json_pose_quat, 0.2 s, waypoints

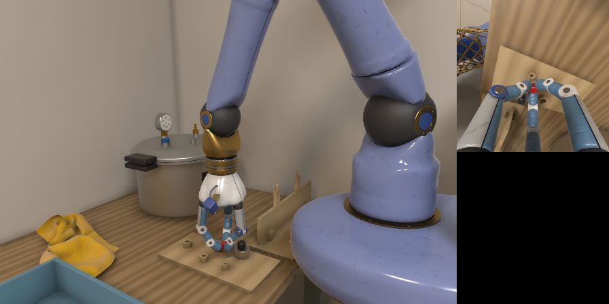R 359 65 64, 0 1 -100, 92 -38 0, 8, tips 0 -11 146, 11 6 146, -11 6 146. Base. Camera 127 661 413, 33 -91 -25, -94 -34 -3
{"arm": {"position": [0.359, 0.065, 0.064], "rotation": [0.002, -0.831, -0.556, -0.001], "gripper": 0.008, "thumb": [0.000, -0.011, 0.146], "index": [0.011, 0.006, 0.146], "middle": [-0.011, 0.006, 0.146]}, "base": [0.000, 0.000, 0.000]}

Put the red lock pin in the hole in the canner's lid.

{"arm": {"position": [0.397, 0.008, 0.148], "rotation": [0.004, -0.831, -0.556, 0.001], "gripper": 0.000, "thumb": [0.000, 0.002, 0.140], "index": [-0.004, -0.002, 0.137], "middle": [0.004, -0.002, 0.137]}}
